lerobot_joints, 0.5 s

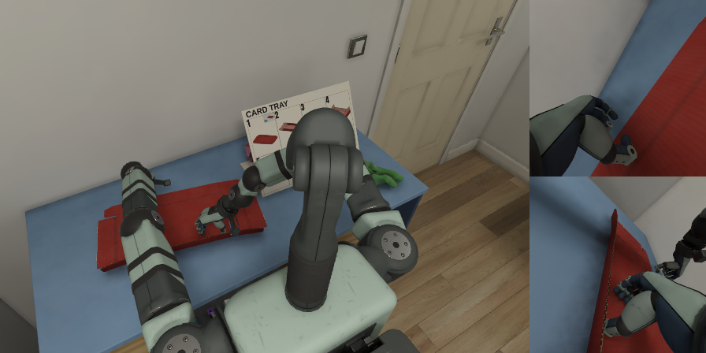R joints 106 19 59 103 30 11 -60, 490 22 17, 0 0 -100, 62 78 0, 48, tips 12 9 105, 17 70 105, 3 70 105, -10 70 102. L joints 95 1 27 29 18 -33 -38, 726 138 26, -7 2 -100, -95 30 7, 19, tips 14 -17 91, 14 -61 91, 5 -37 63, -8 -33 55. Torso joints 741. Base. Camera -152 192 911, 62 -34 -71, -48 -88 0
{"right_j1.pos": 105.8, "right_j2.pos": 18.7, "right_j3.pos": 58.6, "right_j4.pos": 103.0, "right_j5.pos": 29.7, "right_j6.pos": 10.5, "right_j7.pos": -59.7, "right_grip.pos": 60, "right_thumb_x.pos": 12.2, "right_thumb_y.pos": 9.1, "right_thumb_z.pos": 104.6, "right_index_x.pos": 17.5, "right_index_y.pos": 69.7, "right_index_z.pos": 105.2, "right_middle_x.pos": 3.4, "right_middle_y.pos": 70.0, "right_middle_z.pos": 105.1, "right_ring_x.pos": -10.1, "right_ring_y.pos": 70.4, "right_ring_z.pos": 102.0, "left_j1.pos": 95.5, "left_j2.pos": 0.8, "left_j3.pos": 27.3, "left_j4.pos": 28.6, "left_j5.pos": 17.6, "left_j6.pos": -33.4, "left_j7.pos": -37.6, "left_grip.pos": 24, "left_thumb_x.pos": 14.2, "left_thumb_y.pos": -17.1, "left_thumb_z.pos": 90.6, "left_index_x.pos": 13.8, "left_index_y.pos": -61.3, "left_index_z.pos": 91.1, "left_middle_x.pos": 5.2, "left_middle_y.pos": -36.6, "left_middle_z.pos": 62.6, "left_ring_x.pos": -8.4, "left_ring_y.pos": -33.3, "left_ring_z.pos": 55.4, "t1.pos": 741.3, "forward.pos": 0.0, "left.pos": 0.0, "turn_left.pos": 0.0}

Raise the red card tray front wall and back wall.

{"right_j1.pos": 105.7, "right_j2.pos": 18.7, "right_j3.pos": 58.6, "right_j4.pos": 103.0, "right_j5.pos": 29.7, "right_j6.pos": 10.5, "right_j7.pos": -59.7, "right_grip.pos": 60, "right_thumb_x.pos": 12.3, "right_thumb_y.pos": 8.8, "right_thumb_z.pos": 104.6, "right_index_x.pos": 17.5, "right_index_y.pos": 69.9, "right_index_z.pos": 105.2, "right_middle_x.pos": 3.4, "right_middle_y.pos": 69.4, "right_middle_z.pos": 105.1, "right_ring_x.pos": -10.2, "right_ring_y.pos": 70.2, "right_ring_z.pos": 102.0, "left_j1.pos": 86.1, "left_j2.pos": -2.9, "left_j3.pos": 20.4, "left_j4.pos": 13.0, "left_j5.pos": 11.4, "left_j6.pos": -40.1, "left_j7.pos": -31.7, "left_grip.pos": 24, "left_thumb_x.pos": 14.1, "left_thumb_y.pos": -16.9, "left_thumb_z.pos": 91.1, "left_index_x.pos": 13.1, "left_index_y.pos": -61.3, "left_index_z.pos": 91.3, "left_middle_x.pos": 5.2, "left_middle_y.pos": -36.7, "left_middle_z.pos": 62.8, "left_ring_x.pos": -8.5, "left_ring_y.pos": -33.3, "left_ring_z.pos": 55.5, "t1.pos": 741.3, "forward.pos": 0.1, "left.pos": 0.0, "turn_left.pos": 0.0}
